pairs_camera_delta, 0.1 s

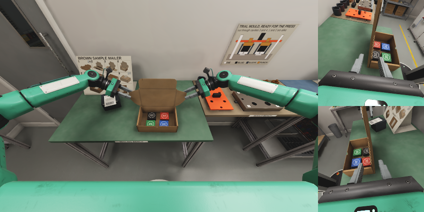R 164 -69 638, -86 35 37, -1 -74 67, 42. L -179 -72 644, 86 35 37, -2 74 -67, 41. Base. Head 0 48. Camera 614, 0 -67 -75

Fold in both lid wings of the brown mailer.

R: position x=-24 y=+10 z=+10 rotation rx=-0.1 ry=-0.4 rz=-0.4 grip=-2 | L: position x=+24 y=+9 z=+10 rotation rx=-0.2 ry=+0.0 rz=+0.0 grip=-2 | base forward=+0 left=+0 turn_left=+0.0
